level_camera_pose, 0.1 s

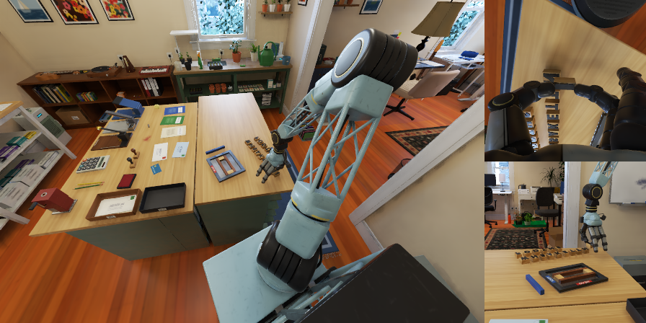R 198 785 640, 0 100 0, -87 0 -50, 32, tips 0 -30 158, 30 100 173, 0 25 160, -30 100 174. Camera 846, 0 74 68, 100 0 0
R550696410500600500413500450032t500500500i500500500m500500500r500500500

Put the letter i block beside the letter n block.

R558698407500600500413500450017t500502499m500495498
